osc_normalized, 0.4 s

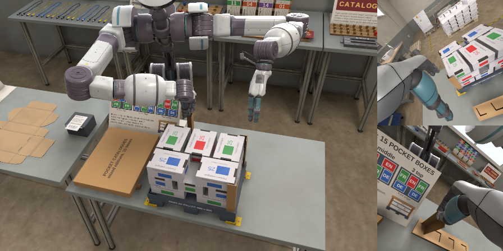R 390 127 933, 0 0 -100, -96 26 0, 0, tips 19 50 153, 25 67 154, 6 68 154. L 552 426 1084, 0 0 -100, -98 21 0, 119, tips 22 14 152, 30 -130 153, 6 -130 155. Base. Camera 1705 203 2035, -74 -4 -67, -2 100 -5

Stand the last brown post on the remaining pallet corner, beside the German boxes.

[0.006, 0.001, 0.156, 0.000, 0.000, 0.000, 0.99, 0.000, 0.000, 0.000, 0.000, 0.000, 0.000, 0.000, 0.000, 0.000, 0.000, 0.000, 0.000, 0.000, 0.000, 0.000, -1.00, 0.000, 0.000, 0.000, 0.000, 0.000, 0.000, 0.000, 0.000, 0.000, 0.000, 0.000, 0.000]
